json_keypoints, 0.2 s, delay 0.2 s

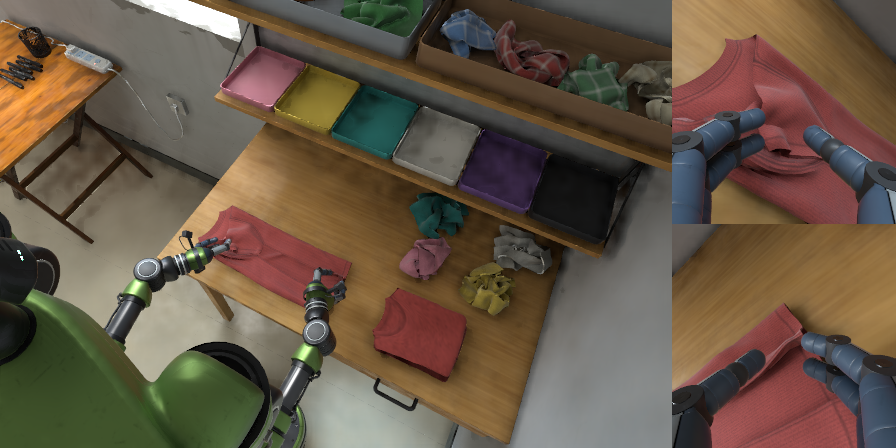R 525 -159 828, 78 1 -63, -33 -84 -42, 29, tips 0 -24 146, 12 22 147, -12 23 146. L 469 203 834, 81 -1 -58, 30 -85 44, 31, tips 0 25 146, 12 -23 146, -12 -23 147. Base. Camera 79 -384 2017, 45 22 -86, 46 -89 1
{"right": {"points": [432.2, -160.5, 903.4, 533.3, -138.0, 838.1, 517.2, -179.6, 817.3], "thumb": [0.0, -23.9, 145.6], "index": [11.5, 22.5, 147.0], "middle": [-11.5, 22.5, 146.4]}, "left": {"points": [371.0, 205.0, 903.2, 476.3, 181.9, 844.7, 461.3, 224.9, 822.6], "thumb": [0.0, 24.6, 145.5], "index": [11.5, -23.4, 146.3], "middle": [-11.5, -22.9, 146.7]}, "base": [0.0, 0.0, 0.000]}

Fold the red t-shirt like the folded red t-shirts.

{"right": {"points": [476.8, -157.4, 939.5, 558.5, -128.7, 851.1, 540.0, -183.5, 836.4], "thumb": [0.0, -28.5, 145.5], "index": [11.5, 27.5, 146.9], "middle": [-11.5, 27.5, 146.3]}, "left": {"points": [401.6, 170.2, 941.8, 491.7, 141.7, 861.9, 473.6, 196.7, 844.7], "thumb": [0.0, 29.3, 145.4], "index": [11.5, -28.4, 146.2], "middle": [-11.5, -28.0, 146.5]}, "base": [-0.1, 0.0, 0.000]}
